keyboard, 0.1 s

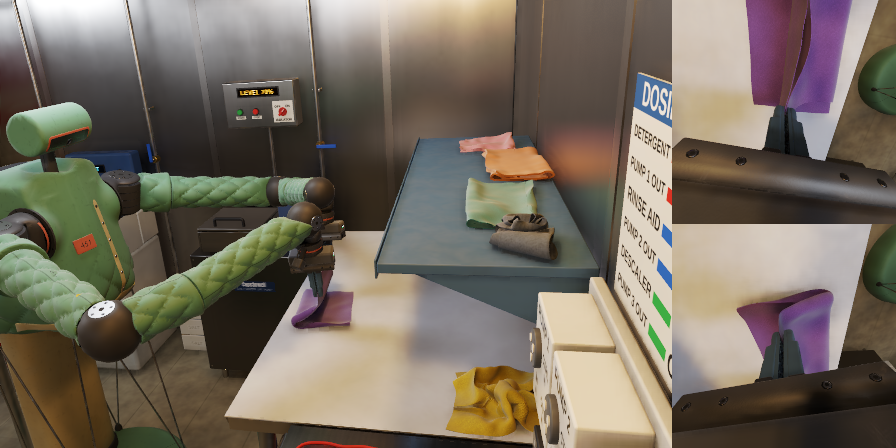R -96 647 1274, 6 99 11, -100 6 7, 2. L -70 646 1441, 5 99 -16, -96 10 28, 2. Base. Camera 1646, -3 34 94, 100 8 0

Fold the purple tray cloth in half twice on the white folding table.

R> d6 f7 j2 L> d7 f7 s1 j2
